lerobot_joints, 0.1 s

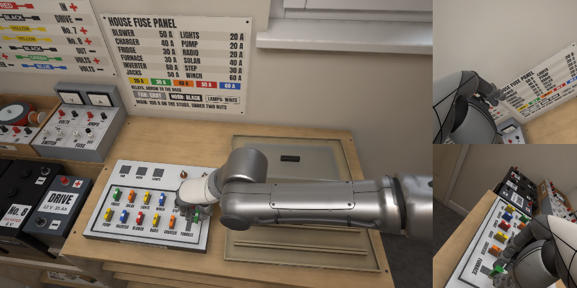R joints 64 58 -91 118 68 -29 -1, 536 -112 107, 1 1 -100, 20 98 1, 3, tips 17 40 134, 25 58 136, 7 58 135, -11 46 60. L joints 98 41 -48 93 69 -105 66, 689 69 619, 0 0 -100, -100 0 0, 104, tips 9 10 133, 25 -112 135, 7 -113 135, -11 -113 131. Torso joints 836. Base. Camera 257 -187 711, 65 4 -76, 2 -100 -3
{"right_j1.pos": 64.0, "right_j2.pos": 58.3, "right_j3.pos": -90.6, "right_j4.pos": 118.1, "right_j5.pos": 68.2, "right_j6.pos": -29.4, "right_j7.pos": -1.4, "right_grip.pos": 2, "right_thumb_x.pos": 16.8, "right_thumb_y.pos": 39.6, "right_thumb_z.pos": 133.8, "right_index_x.pos": 25.3, "right_index_y.pos": 58.1, "right_index_z.pos": 135.8, "right_middle_x.pos": 7.2, "right_middle_y.pos": 58.5, "right_middle_z.pos": 135.1, "right_ring_x.pos": -10.8, "right_ring_y.pos": 46.3, "right_ring_z.pos": 59.9, "left_j1.pos": 97.7, "left_j2.pos": 41.2, "left_j3.pos": -48.4, "left_j4.pos": 93.5, "left_j5.pos": 69.1, "left_j6.pos": -105.4, "left_j7.pos": 65.6, "left_grip.pos": 100, "left_thumb_x.pos": 8.8, "left_thumb_y.pos": 9.9, "left_thumb_z.pos": 133.1, "left_index_x.pos": 24.9, "left_index_y.pos": -112.5, "left_index_z.pos": 134.8, "left_middle_x.pos": 6.5, "left_middle_y.pos": -112.6, "left_middle_z.pos": 135.3, "left_ring_x.pos": -11.3, "left_ring_y.pos": -113.2, "left_ring_z.pos": 131.3, "t1.pos": 835.8, "forward.pos": 0.0, "left.pos": 0.0, "turn_left.pos": 0.0}

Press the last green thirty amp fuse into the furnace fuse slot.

{"right_j1.pos": 65.5, "right_j2.pos": 55.1, "right_j3.pos": -92.5, "right_j4.pos": 114.8, "right_j5.pos": 74.8, "right_j6.pos": -26.0, "right_j7.pos": -9.9, "right_grip.pos": 0, "right_thumb_x.pos": 15.8, "right_thumb_y.pos": 53.6, "right_thumb_z.pos": 128.8, "right_index_x.pos": 24.1, "right_index_y.pos": 49.9, "right_index_z.pos": 132.7, "right_middle_x.pos": 6.5, "right_middle_y.pos": 52.4, "right_middle_z.pos": 132.0, "right_ring_x.pos": -10.7, "right_ring_y.pos": 46.2, "right_ring_z.pos": 60.2, "left_j1.pos": 97.7, "left_j2.pos": 41.2, "left_j3.pos": -48.3, "left_j4.pos": 93.4, "left_j5.pos": 69.2, "left_j6.pos": -105.4, "left_j7.pos": 65.6, "left_grip.pos": 100, "left_thumb_x.pos": 8.8, "left_thumb_y.pos": 9.9, "left_thumb_z.pos": 133.1, "left_index_x.pos": 24.9, "left_index_y.pos": -112.5, "left_index_z.pos": 134.8, "left_middle_x.pos": 6.5, "left_middle_y.pos": -112.6, "left_middle_z.pos": 135.3, "left_ring_x.pos": -11.3, "left_ring_y.pos": -113.2, "left_ring_z.pos": 131.3, "t1.pos": 835.3, "forward.pos": 0.0, "left.pos": 0.2, "turn_left.pos": 0.0}
